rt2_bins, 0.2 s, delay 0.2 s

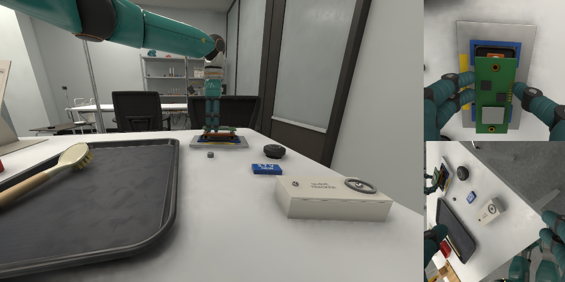R 436 -257 960, 23 60 -77, -27 -72 -64, 109, tips 0 -64 145, 12 63 146, -12 62 147. L 661 230 814, 0 0 -100, 94 33 0, 42, tips 0 30 145, 12 -29 146, -12 -29 146. Base. Head 22 17. Camera 177 36 919, 88 36 -29, 38 -92 0

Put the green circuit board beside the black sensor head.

0 128 128 128 128 128 128 33 128 128 128 128 128 128 128 128 128 128 128 130 128 128 128 200 128 128 128 128 128 128 128 128 128 128 128 128 128 128
